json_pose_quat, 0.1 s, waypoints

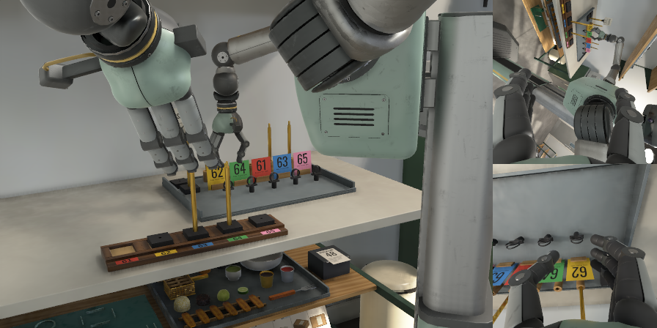R 492 -536 126, 0 1 -100, 74 68 0, 49, tips 0 -34 145, 23 33 147, 0 33 147, -23 33 147. L 205 365 450, 11 -87 -47, 24 -44 87, 126, tips 0 76 145, 23 -74 147, 0 -74 147, -23 -74 147. Base. Camera -36 872 527, 31 -91 -27, -95 -31 -3
{"right": {"position": [0.492, -0.536, 0.126], "rotation": [0.003, -0.402, -0.916, -0.004], "gripper": 0.049, "thumb": [0.000, -0.034, 0.145], "index": [0.023, 0.033, 0.147], "middle": [0.000, 0.033, 0.147], "ring": [-0.023, 0.033, 0.147]}, "left": {"position": [0.205, 0.365, 0.450], "rotation": [0.513, 0.848, 0.131, -0.015], "gripper": 0.126, "thumb": [0.000, 0.076, 0.145], "index": [0.023, -0.074, 0.147], "middle": [0.000, -0.074, 0.147], "ring": [-0.023, -0.074, 0.147]}, "base": [0.000, 0.000, 0.000]}

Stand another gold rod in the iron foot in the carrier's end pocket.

{"right": {"position": [0.496, -0.551, 0.126], "rotation": [-0.001, -0.406, -0.914, -0.001], "gripper": 0.050}, "left": {"rotation": [0.508, 0.851, 0.133, -0.014]}}
